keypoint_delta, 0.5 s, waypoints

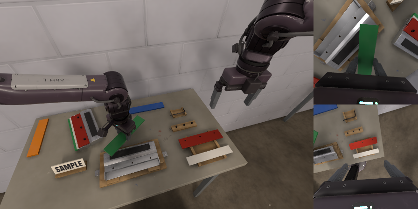R 241 319 318, 0 100 0, 99 0 11, 110. L -146 531 332, -7 100 5, -82 -9 56, 45. Base. Camera 628, 0 72 70, 100 0 0

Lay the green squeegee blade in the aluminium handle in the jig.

R500500500 L530502376536496533472501505 B500500500
